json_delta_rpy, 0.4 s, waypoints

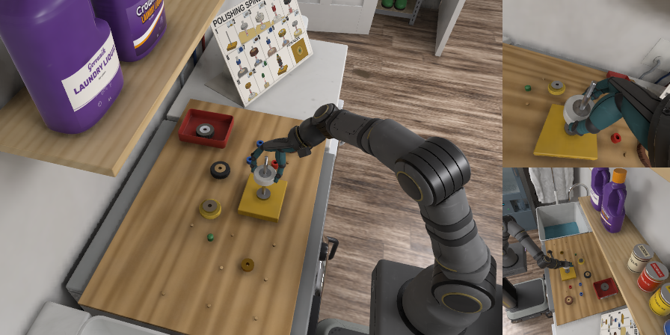R 484 -225 127, 14 41 -90, 94 -35 -1, 50, tips 12 7 105, 20 69 105, 6 70 105. Base. Camera 391 407 902, 13 -63 -76, -97 -23 3

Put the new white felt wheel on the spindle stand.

{"arm": {"position": {"x": -0.9, "y": 0.6, "z": -63.7}, "rotation": {"roll": -0.1, "pitch": 0.0, "yaw": -0.1}, "grip": 0.43, "thumb": {"thumb_x": 1.7, "thumb_y": 17.3, "thumb_z": -1.8}, "index": {"index_x": -1.1, "index_y": -9.4, "index_z": -0.8}, "middle": {"middle_x": 0.0, "middle_y": -9.3, "middle_z": -2.0}}, "base": {"forward": -0.1, "left": 0.3, "turn_left": 0.0}}
